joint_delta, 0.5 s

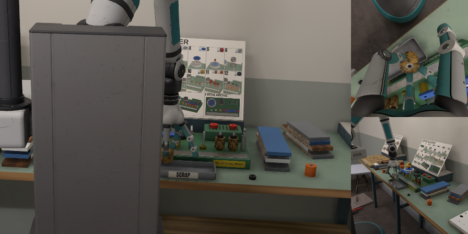R joints 33 34 133 1 13 -27, 362 -198 43, 0 0 -100, 99 -13 0, 42, tips 0 -28 146, 90 -29 145, 17 24 146, -17 24 146, -90 -29 145. Torso joints 830. Base. Camera -1178 -19 646, 94 -12 -31, -11 -99 5

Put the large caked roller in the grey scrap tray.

R555527463500511446485t500514494i500500500m491490495r508489495l500500500
